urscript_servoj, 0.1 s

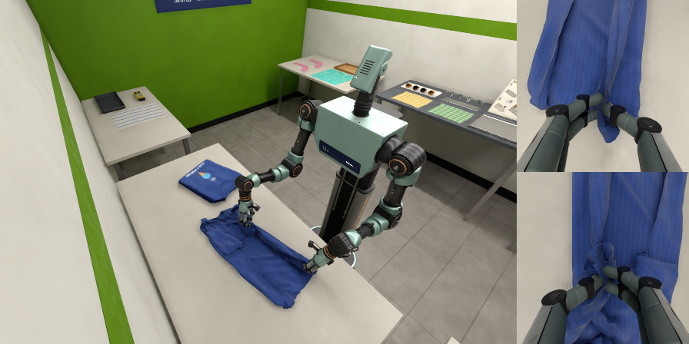R joints 14 -1 91 15 -98 -18, 516 -166 873, 11 27 -96, 92 34 20, 0, tips 0 -6 142, 12 8 144, -12 8 144. L joints -11 5 115 23 -84 21, 428 183 868, 31 -32 -89, -92 -33 -21, 0, tips 0 5 142, 12 -8 145, -12 -9 145. Torso joints 801. Base. Camera 907 470 1895, -44 -61 -67, -81 59 0
servoj([0.2401, -0.0217, 1.5874, 0.2575, -1.7059, -0.3188]) # right
rq_move(255) # right
set_thumb([0.000, -0.006, 0.142]) # right
set_index([0.012, 0.008, 0.144]) # right
set_middle([-0.012, 0.008, 0.144]) # right
servoj([-0.1896, 0.0891, 2.0058, 0.4019, -1.4689, 0.3618]) # left
rq_move(255) # left
set_thumb([0.000, 0.005, 0.142]) # left
set_index([0.012, -0.008, 0.145]) # left
set_middle([-0.012, -0.009, 0.145]) # left
set_torso([0.801])
set_base([0.000, 0.000, 0.0000])

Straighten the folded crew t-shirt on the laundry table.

servoj([0.2329, -0.0336, 1.5607, 0.2127, -1.7035, -0.3182]) # right
set_thumb([0.000, 0.013, 0.130]) # right
set_index([0.012, -0.009, 0.135]) # right
set_middle([-0.012, -0.007, 0.136]) # right
servoj([-0.1400, 0.0930, 1.9237, 0.4078, -1.4765, 0.3642]) # left
set_thumb([0.000, -0.002, 0.139]) # left
set_index([0.012, 0.000, 0.142]) # left
set_middle([-0.012, -0.002, 0.142]) # left
set_base([0.000, 0.000, 0.0004])
